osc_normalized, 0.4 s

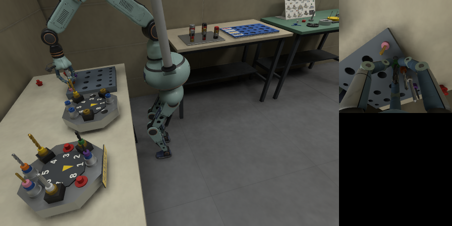R 497 211 941, 0 1 -100, 61 -79 0, 13, tips 0 -14 146, 12 7 146, -13 7 146. Base. Camera -39 1194 1437, -3 -77 -63, -100 8 -5

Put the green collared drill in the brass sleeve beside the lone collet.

[-0.263, 0.193, 0.314, 0.000, 0.000, 0.000, 1.00, 0.000, 0.000, 0.000, 0.000, 0.000, 0.000, 0.000, 0.000, 0.000, 0.000, 0.000, 0.000]
